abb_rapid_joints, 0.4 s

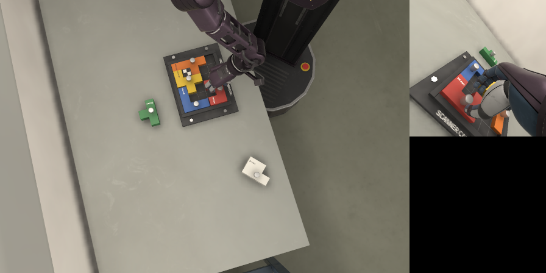R joints 112 12 -139 125 65 -77 154, 423 -90 71, -2 -5 -100, 78 -62 1, 33, tips 12 16 104, 18 62 105, 3 62 105, -7 27 57, -16 28 52. Torso joints 638. Base. Camera 745 32 1130, -14 -8 -99, -48 88 0
MoveAbsJ [111.8,11.8,-138.6,124.8,64.5,-76.6,153.9], vmax, fine, tool0;
g_MoveTo 33.3;
Set_thumb [12.4,16.1,104.4];
Set_index [18.2,62.1,104.9];
Set_middle [3.3,62.0,105.3];
Set_ring [-7.5,27.3,56.6];
Set_little [-16.5,28.3,52.2];
Set_torso [638.5];
Set_base [0.0,0.0,0.0];

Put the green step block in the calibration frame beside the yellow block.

MoveAbsJ [115.9,32.6,-142.2,125.6,43.1,-60.4,119.4], vmax, fine, tool0;
g_MoveTo 33.1;
Set_thumb [12.2,16.3,104.4];
Set_middle [3.3,61.9,105.3];
Set_ring [-7.5,26.7,57.1];
Set_little [-15.8,28.4,52.0];
Set_base [0.1,0.1,0.0];
